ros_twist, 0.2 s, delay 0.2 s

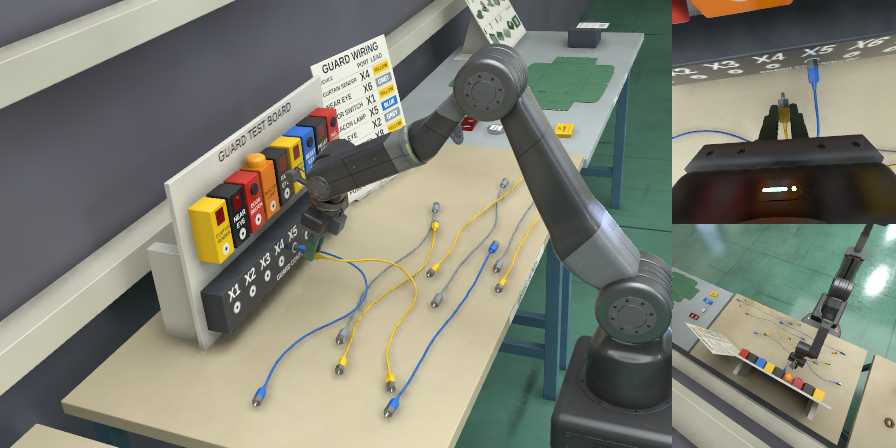R 692 -47 105, 37 -2 -93, -5 -100 1, 15. Base. Camera -36 1201 914, 42 -78 -46, -90 -42 -10

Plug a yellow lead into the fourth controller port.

twist: {linear: {x: 0.027, y: -0.002, z: -0.017}, angular: {x: 0.00, y: 0.00, z: 0.00}}
gripper: {position: 0.000}
cmd_vel: {linear: {x: 0.000, y: 0.000}, angular: {z: 0.00}}
